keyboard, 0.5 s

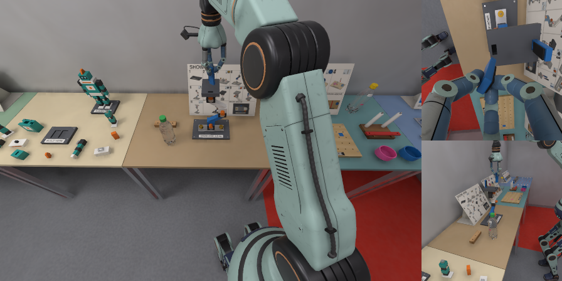R 8 351 581, 4 100 0, 62 -2 79, 7, tips 0 -19 151, 6 4 146, -7 3 146. Base. Camera 780, 0 82 58, 100 0 0

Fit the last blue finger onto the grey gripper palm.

> a9 f13 w13 k2 q31 x7
